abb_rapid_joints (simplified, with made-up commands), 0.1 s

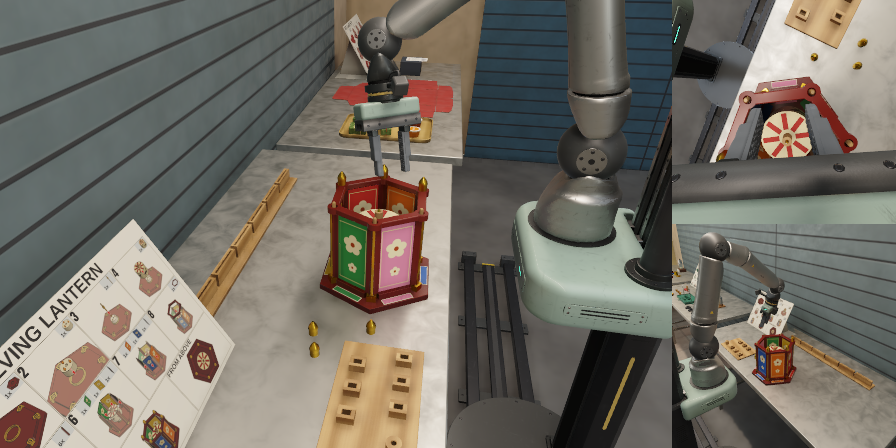R joints 11 8 17 119 15 63 -121, 398 91 1121, -18 25 -95, 87 50 -3, 42. Torso joints 595. Base. Camera 323 952 1514, 18 -84 -52, -98 -20 0
MoveAbsJ [10.9,7.8,17.2,119.0,15.0,63.1,-121.4], v10, fine, tool0;
g_MoveTo 41.7;
Set_torso [594.7];
Set_base [0.0,0.0,0.0];

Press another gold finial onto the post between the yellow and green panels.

MoveAbsJ [4.8,12.3,19.5,112.0,11.1,62.0,-108.5], v400, fine, tool0;
Set_base [0.0,0.1,0.0];
